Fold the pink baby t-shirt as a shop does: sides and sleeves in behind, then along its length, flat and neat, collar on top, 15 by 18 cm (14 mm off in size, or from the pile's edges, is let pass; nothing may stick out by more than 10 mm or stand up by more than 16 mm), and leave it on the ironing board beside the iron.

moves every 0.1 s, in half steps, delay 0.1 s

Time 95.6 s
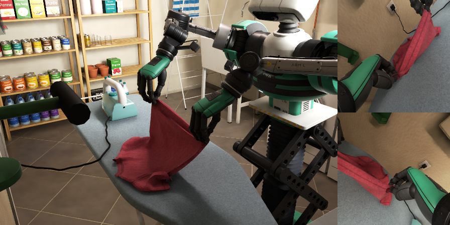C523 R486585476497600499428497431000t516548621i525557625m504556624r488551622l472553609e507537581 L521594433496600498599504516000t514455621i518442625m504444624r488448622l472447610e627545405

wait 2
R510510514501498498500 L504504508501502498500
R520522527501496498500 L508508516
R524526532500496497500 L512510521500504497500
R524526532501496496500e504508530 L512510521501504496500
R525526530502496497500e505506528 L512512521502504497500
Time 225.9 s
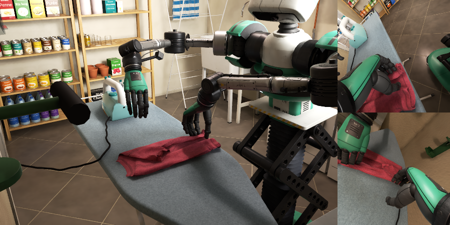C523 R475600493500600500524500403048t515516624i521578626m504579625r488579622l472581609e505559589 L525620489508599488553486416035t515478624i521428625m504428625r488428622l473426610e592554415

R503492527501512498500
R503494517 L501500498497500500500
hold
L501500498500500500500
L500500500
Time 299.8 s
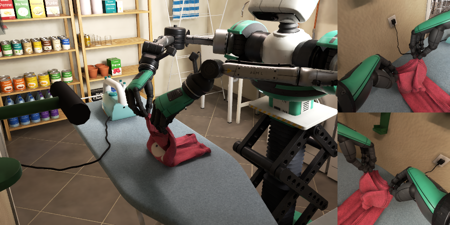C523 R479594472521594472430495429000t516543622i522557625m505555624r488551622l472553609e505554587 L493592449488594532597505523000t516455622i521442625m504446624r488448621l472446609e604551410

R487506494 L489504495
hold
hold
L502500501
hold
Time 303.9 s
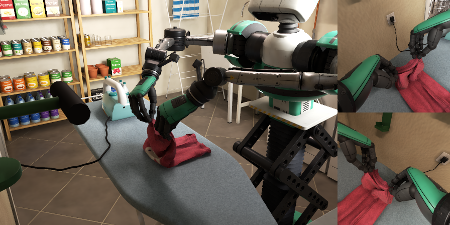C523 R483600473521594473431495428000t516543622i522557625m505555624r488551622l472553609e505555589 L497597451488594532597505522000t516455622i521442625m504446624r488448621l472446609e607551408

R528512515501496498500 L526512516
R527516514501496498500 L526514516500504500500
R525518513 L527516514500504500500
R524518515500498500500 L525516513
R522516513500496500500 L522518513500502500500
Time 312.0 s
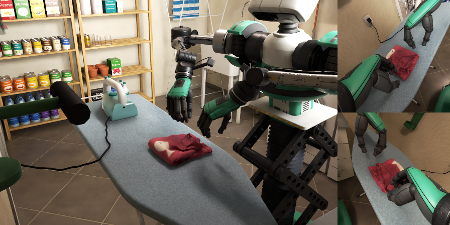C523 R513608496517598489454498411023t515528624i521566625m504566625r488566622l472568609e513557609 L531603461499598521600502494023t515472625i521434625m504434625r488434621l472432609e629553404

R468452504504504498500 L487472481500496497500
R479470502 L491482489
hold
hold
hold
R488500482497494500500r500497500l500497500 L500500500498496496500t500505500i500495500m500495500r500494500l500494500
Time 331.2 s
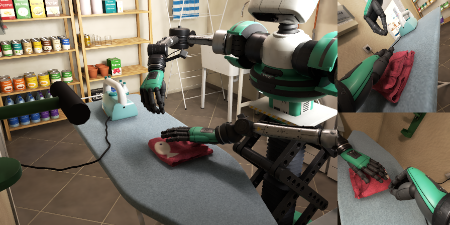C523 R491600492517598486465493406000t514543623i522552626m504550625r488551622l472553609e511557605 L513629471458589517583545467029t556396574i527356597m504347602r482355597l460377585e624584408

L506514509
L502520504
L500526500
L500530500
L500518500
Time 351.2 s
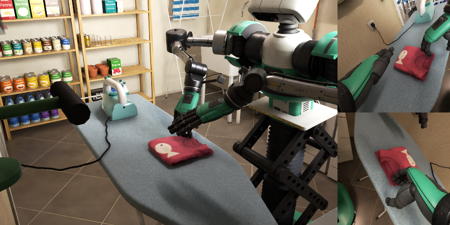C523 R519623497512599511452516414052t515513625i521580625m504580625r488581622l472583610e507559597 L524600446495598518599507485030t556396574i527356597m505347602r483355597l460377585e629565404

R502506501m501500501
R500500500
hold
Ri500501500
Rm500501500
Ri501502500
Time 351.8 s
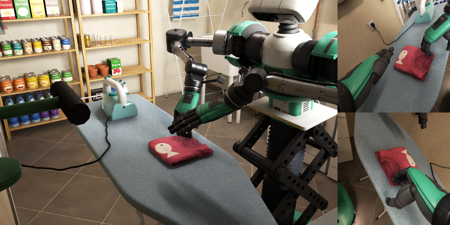C523 R519623497512599511452515414051t515513625i521580625m504580625r488581622l472583610e507559597 L524600446495598518599507485030t556396574i527356597m505347602r483355597l460377585e629565404

hold
R502494501 L499502502500502503500
R502482501 L495508507501506506500
R500474500 L495514511501508508500
R500470500 L496518512502510511500
R499472502500498500500i500499500 L496518512502512511500
R497472500 L495520514502512511500
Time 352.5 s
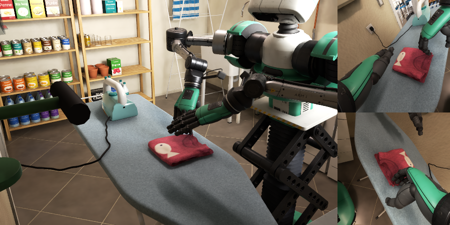C523 R519618497512599512452516414053t515513625i521581625m504581625r488581622l472583610e508557597 L523603448490598519597513480030t556396574i527356597m505347602r483355597l460377585e630566404

R492474501498500499500 L494524513501510513500
R488474504496498499500 L494526513501510513500
R482474504494498498500 L494526513501512513500
R478474507492496497500 L494528515501514513500
R473476508491496499500 L494532515501512513500
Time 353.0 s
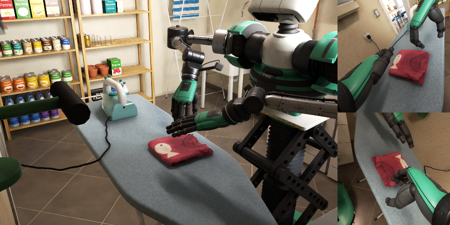C523 R516611498512599509454514412052t515513625i521581625m504581625r488581622l472583610e509555600 L521609452482596521592524469030t556396574i527356597m505347602r483355597l460377585e631570404

R469478510491496499500 L492532514502512514500
R463478511490494497500 L492536514502512514500
R459478513487494498500 L494540515500514514500
R456478513485494497500 L494542515498514516500
R452478512485492497500 L491544516498514516500
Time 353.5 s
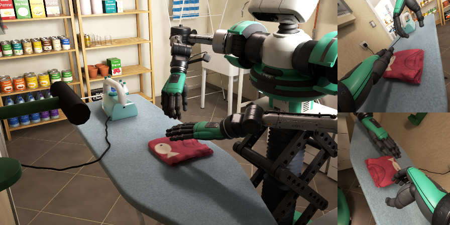C523 R508605500514599500458506409052t515513625i521581625m504581625r488581622l472583610e512556608 L519619456473593524584535458030t556396574i527356597m505347602r483355597l460377585e630575405

R448482515484492498500 L491548516498514516500
R445482515484492498500 L493550517498516516500
R456486513487494498500 L495548511499512512500e492534511
L498542506500506507500e494524508
R496498502 L502536501
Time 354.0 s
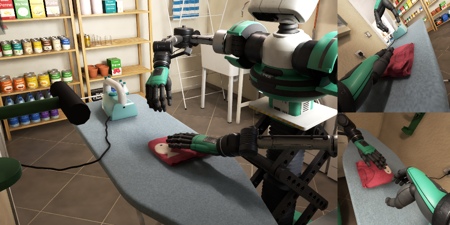C523 R494600503517598487465494407052t515513625i521581625m504581625r488581622l472583610e516558614 L516631460464589527572546448030t556396574i527356597m505347602r483355597l460377585e628584408

L502532501500500500500
L500526500
L500520500
L500514500
hold
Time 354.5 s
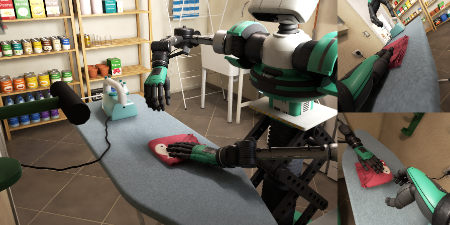C523 R494600503517598487465494407052t515513625i521581625m504581625r488581622l472583610e516558614 L516639460463589528571547447030t556396574i527356596m505346602r483355597l460377585e628589409

Lt500500501m499501501r499501501
Li500501501
hold
Ll499500499
Lt500500501i500501502m500501502
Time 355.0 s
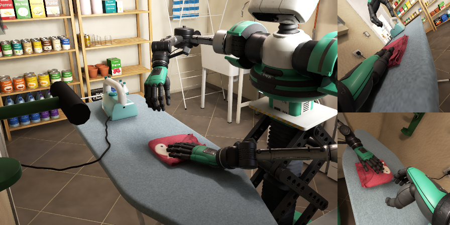C523 R494600503517598487465494407052t515513625i521581625m504581625r488581622l472583610e516558614 L516639460462588528571547447030t557396574i527356596m504346601r482355597l460377585e628589410

L501508498l500501500
L501510498t498500501m500502502r500501502
L500510500i501502502m500502502
L500510500i501502501m500502502l500501501
L500500500r500501501
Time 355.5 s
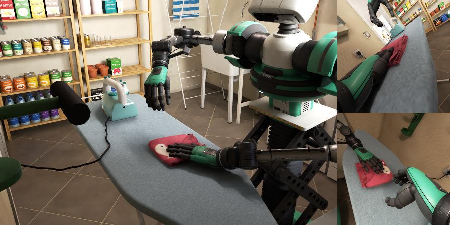C523 R494600503517598487465494407052t515513625i521581625m504581625r488581622l472583610e516558614 L516640460462588528571547447030t555396574i527356597m504346601r482354597l460377584e628589410

L498484499497498493500m500502503
L498472499496498492500l500501502
L500468500496496495500m500502502r500501501l500500501
L510472500495496494500t500500499i500499500m500500499r500500499l500499500
L523476499494496491500t501500499r500500499
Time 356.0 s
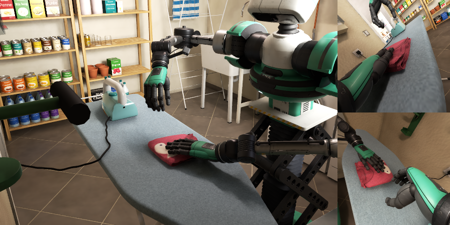C523 R494600503517598487465494407052t515513625i521581625m504581625r488581622l472583610e516558614 L516635460464590526573544448029t555396575i527358597m504348604r482356598l460378586e627585408

L538478498494494488500m500498498
L557478496494492488500i499500500l500499499e540456489
L572478495492492487500l500499498
L581478496492492484500
L581482496492494484500
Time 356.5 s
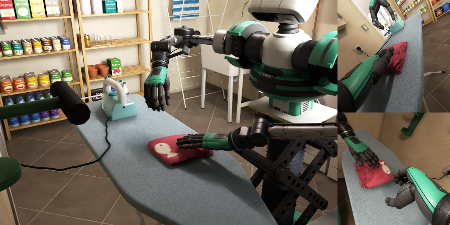C523 R494600503517598487465494407052t515513625i521581625m504581625r488581622l472583610e516558614 L528629459472594518580533450030t556396574i527357597m504346602r482356597l460376584e636575405

L574482496492494487500l500499499
L561486497494494488500
L543490498496496492500
L526498499496500495500l500499498
L510508500
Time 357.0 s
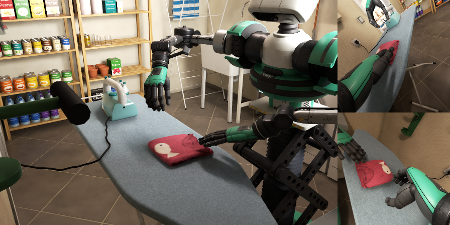C523 R494600503517598487465494407052t515513625i521581625m504581625r488581622l472583610e516558614 L546625458481598510586521454030t556396574i527356597m504346602r482356597l460377585e651567407

L502518501501500498500
L500524500l500499499
L500528500
L502530501l499498498
L502526501l499499498
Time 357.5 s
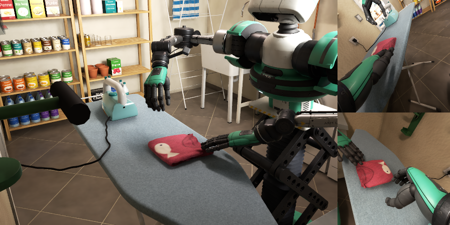C523 R494600503517598487465494407052t515513625i521581625m504581625r488581622l472583610e516558614 L548630458482598510586520453030t556396574i527356597m504346602r482356597l461377586e651568407

L500520500
L500514500
Lm500502502r500500501l500499498
Lm500503503
hold
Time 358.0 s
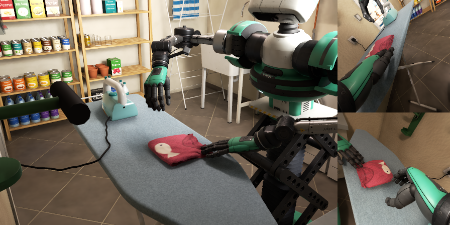C523 R494600503517598487465494407052t515513625i521581625m504581625r488581622l472583610e516558614 L548635458481598510586521454031t556396574i527356597m504344599r482354596l460378587e650570407

Lm500504504l500498498
Lm500504505r500502502
Lm500505505l499498497
hold
Lm500505506
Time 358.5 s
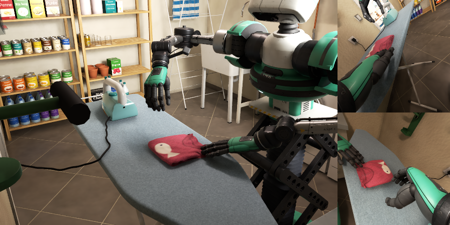C523 R494600503517598487465494407052t515513625i521581625m504581625r488581622l472583610e516558614 L547635458481598510586522454031t556396574i527356597m505345600r482355597l460377586e650570407

hold
Ll500498498
L503490500m500506506
L501472498l500498497
L500462500m500505505
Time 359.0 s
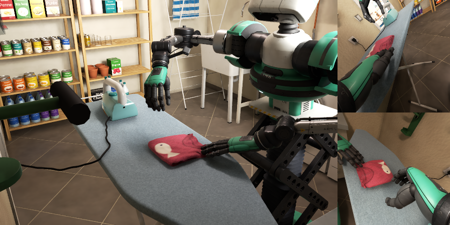C523 R494600503517598487465494407052t515513625i521581625m504581625r488581622l472583610e516558614 L548634458481598510586522454030t556396574i527356597m505347602r482355597l460378586e651569407

L500458500m499501502l500499498
L498460499m500497497r500499499l500498498
L495462497500498497500m500496496
L491464496502496497500
L486464495502496497500l499499498
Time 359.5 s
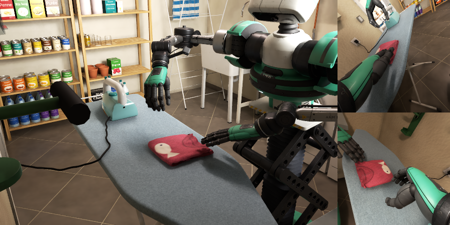C523 R494600503517598487465494407052t515513625i521581625m504581625r488581622l472583610e516558614 L547624457483598510587520454029t556396574i527356597m504348604r482355598l460377585e652567407

L481464492502494497500
L478464489503490495500
L473464486505488493500l500499499
L469464485505488493500
L464464482505486493500l500498498
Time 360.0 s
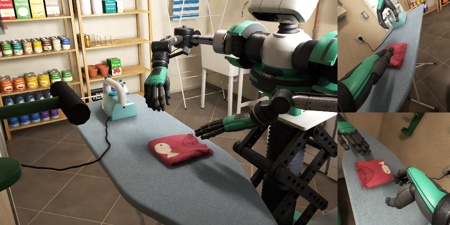C523 R494600503517598487465494407052t515513625i521581625m504581625r488581622l472583610e516558614 L542614455486598512590517461030t556396574i527356597m504347602r482355597l460378587e648566406

L462464481506486492500l500498498e463496493
L458464480507484490500e456492493
Re500494500 L452464478505482489500
L449464476505480489500
L449464476505480489500l500501501
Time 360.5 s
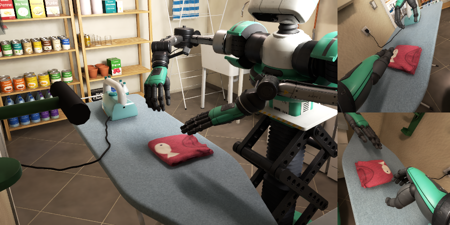C523 R494600503517598487465494407052t515513625i521581625m504581625r488581622l472583610e516558614 L532604450493598516596511475030t556396574i526356597m504347602r482355597l460376584e637565404

L466478486
L486492495501496498500l500501501
hold
hold
L496522512499504512500
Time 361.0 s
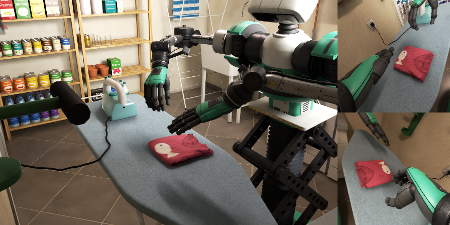C523 R494600503517598487465494407052t515513625i521581625m504581625r488581622l472583610e516557614 L524599446496598519599506485030t556396574i526356597m504347602r482355597l460377585e629565404

L488544524499508519500
L485552528499510522500
L485550528499510522500
L487548525499510522500
L488544524498510520500
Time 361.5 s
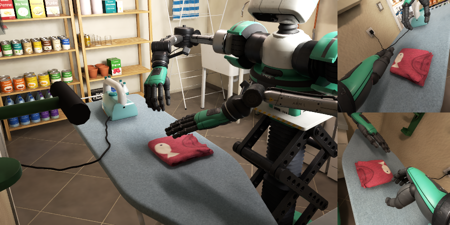C523 R494600503517598487465494407052t515513625i521581625m504581625r488581622l472583610e516557614 L521609452483597518595521478030t556396574i526356597m504347602r482355597l460377585e630570404

L488542524497508518500
L487540522498508516500
L487538518498508516500
L490536515500506514500
L492534514499506512500
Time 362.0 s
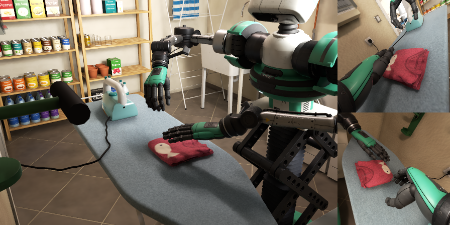C523 R494600503517598487465494407052t515513625i521581625m504581625r488581622l472583610e516557614 L516620458469593519589535470030t556396574i526356597m504347602r482355597l460377585e629576405

L492532514497506510500
L494530513497504510500
L495528511499504509500
L496524509500504507500
L495524507498502506500
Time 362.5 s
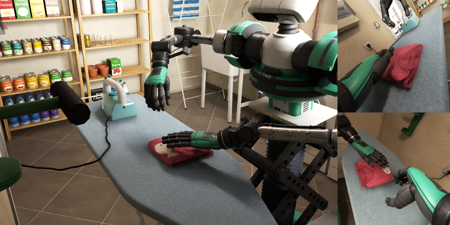C523 R494600503517598487465494407052t515513625i521581625m504581625r488581622l472583610e516557614 L514629461461590519583543465030t556396574i526356597m504347602r482355597l460377585e628582407

L498524506499502504500
L500520507499502504500
L499512504
hold
hold
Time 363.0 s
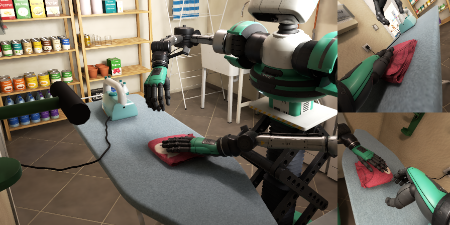C523 R494600503517598487465494407052t515513625i521581625m504581625r488581622l472583610e516557614 L513634463458589519580546463030t556396574i526356597m504347602r482355597l460377585e627586408

hold
L501502498
L501504498
L500506500
L500508500
L500508500
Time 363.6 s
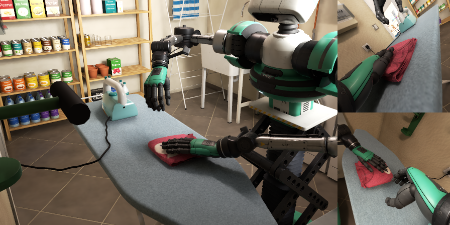C523 R494600503517598487465494407052t515513625i521581625m504581625r488581622l472583610e516557614 L513635463458589519581546463030t556396574i526356597m504347602r482355597l460377585e627586408

L500510500
L500510500
L500510500
L500508500
L500508500
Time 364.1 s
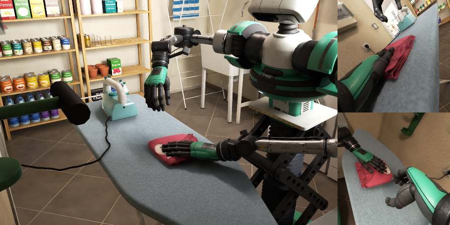C523 R494600503517598487465494407052t515513625i521581625m504581625r488581622l472583610e516557614 L513638462458589519580547463030t556396574i526356597m504347602r482355597l460377585e627587409

L500506500501500498500
L500500500500500500500
hold
Lt499499500
hold
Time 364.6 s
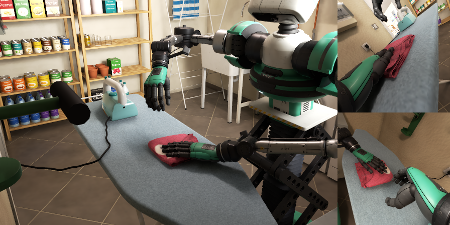C523 R494600503517598487465494407052t515513625i521581625m504581625r488581622l472583610e516557614 L513639462457588519580547463030t556396574i526356596m504346602r482355597l460377585e627587409

hold
hold
L500500500501500498500t501501500i501501501
L498500499
L495500497t500500501
L495500497i500501500
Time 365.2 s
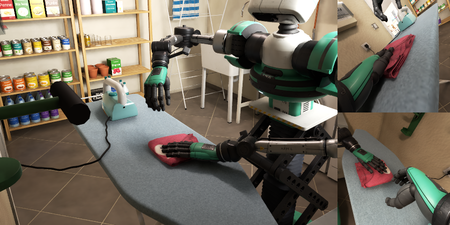C523 R494600503517598487465494407052t515513625i521581625m504581625r488581622l472583610e516557614 L513639462458589519581547463030t556396574i527357597m505346602r482355597l460377585e627587409

L495500497
L493500495
Li499500500
L495500497i499500501
hold
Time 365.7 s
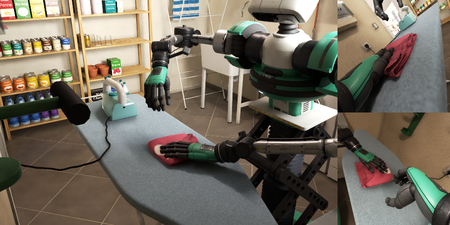C523 R494600503517598487465494407052t515513625i521581625m504581625r488581622l472583610e516557614 L511639461458589519580547463030t556396575i527357597m505346602r482355597l460377585e625586409

Li499500501
hold
Lt500499499
L500500500500500497500
L502494497500502490500
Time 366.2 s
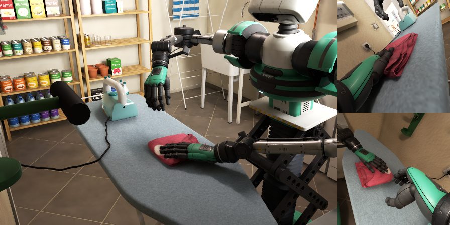C523 R494600503517598487465494407052t515513625i521581625m504581625r488581622l472583610e516557614 L511639461458589519581546463030t556396574i526356597m505346602r482355597l460377585e625586409

L503488495502504484500t499500500
L503490495502504484500t500500501i500501500
L504494498501502488500
L503498500
L500504500500500497500t501500500
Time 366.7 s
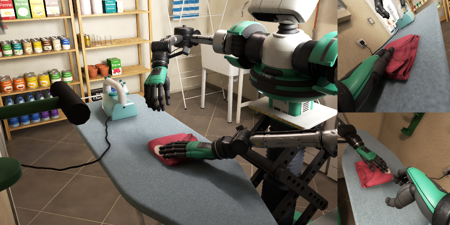C523 R494600503517598487465494407052t515513625i521581625m504581625r488581622l472583610e516557614 L512637460468592521584538462029t556396574i526357597m505346602r482355597l460377585e622579407

L500508500t500501500
L500510500
Lt498499500
Li500501502
Lt499499500
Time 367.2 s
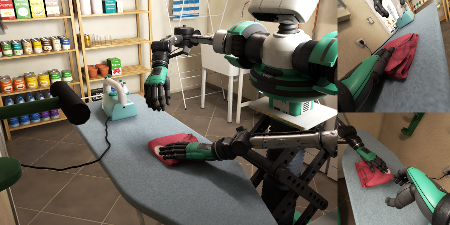C523 R494600503517598487465494407052t515513625i521581625m504581625r488581622l472583610e516557614 L512638461468592521584538461031t557397574i526356595m505345601r482355597l460377585e621579407

Lm499502502
Li501502502l500501501
Lt501501500i501502502m499502503r500501501
Lt501500500m500503503
Lt499500500
Li500502502
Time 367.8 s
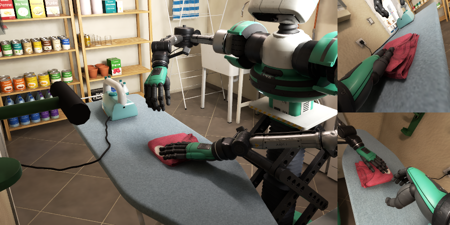C523 R494600503517598487465494407052t515513625i521581625m504581625r488581622l472583610e516557614 L512638461467592521584538461031t557397574i527356596m504346601r482355598l460377585e621579407

hold
Li500502503m499503503
hold
hold
Lm500502504
Ll499500500
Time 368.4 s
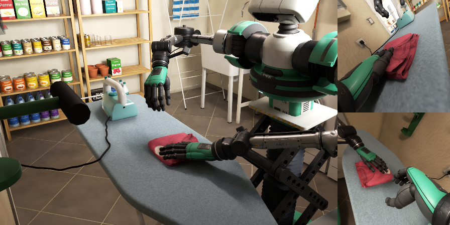C523 R494600503517598487465494407052t515513625i521581625m504581625r488581622l472583610e516557614 L512638461467592521584538461030t555396574i527357597m504347601r482355598l460377585e621579407

hold
Lm500501501
hold
Li501502502
L500498500
L500480500i501501501m500500499
L500466500l501500500
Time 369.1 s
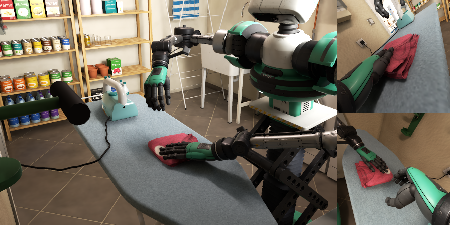C523 R494600503517598487465494407052t515513625i521581625m504581625r488581622l472583610e516557614 L512637460467592521584539462029t555396574i527357598m504347603r482355598l460377585e621579407

L500460500m499500498
L500460500i499499499m500498497
L501462498500500497500
L503462495501498496500
L506462492501496496500e506476495
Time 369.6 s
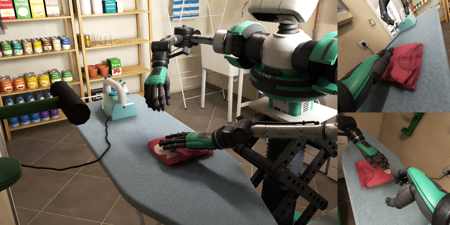C523 R494600503517598487465494407052t515513625i521581625m504581625r488581622l472583610e516557614 L512628460469593521585537462028t555396574i527357598m504350606r482356598l460377585e623575406

L509460491502496494500
L511460488501494491500
L512460486503492490500
L516460484501492488500
L517458480500490486500
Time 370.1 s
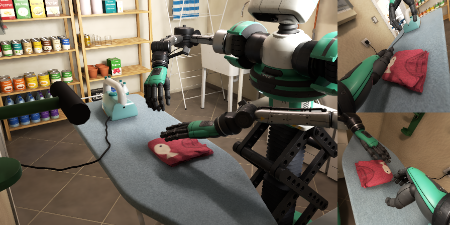C523 R494600503517598487465494407052t515513625i521581625m504581625r488581622l472583610e516557614 L515617457474594521589532467028t555396574i527357597m504350606r482356598l461377585e625570404

L518458478502488484500
L517456476502488484500r500500499
L519456474500488483500
L520458472499486480500
L519458469501486478500r500499500
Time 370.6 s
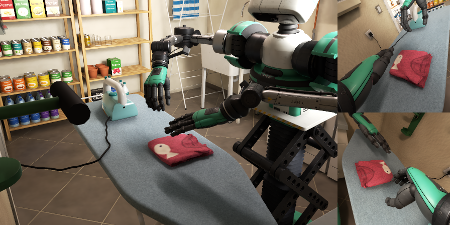C523 R494600503517598487465494407052t515513625i521581625m504581625r488581622l472583610e516557614 L521606451486597519595519477028t555396574i527357597m504350606r482356597l461377585e629564404

L516466474500488483500r500500501
L508482489r500500501
L502494497500498497500
L500500500
hold
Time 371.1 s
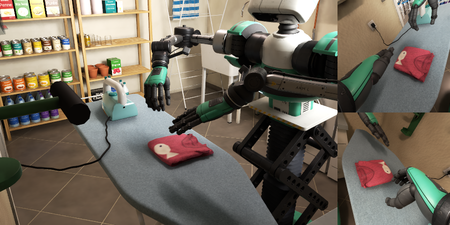C523 R494600503517598487465494407052t515513625i521581625m504581625r488581622l472583610e516557614 L524599446495598519599507485028t555396574i527357597m504350606r482355598l461377585e630561403

R502496501t500496500i500504500m500504500r500504500l500504500 L502498501
R503490502 L506492499
R504484505t500496500i500504500m500504500r500504500l500504500 L511486498
R505480506t500495500i500505500m500505500r500505500l501502500 L515482496
R507476507l500503499 L516480494
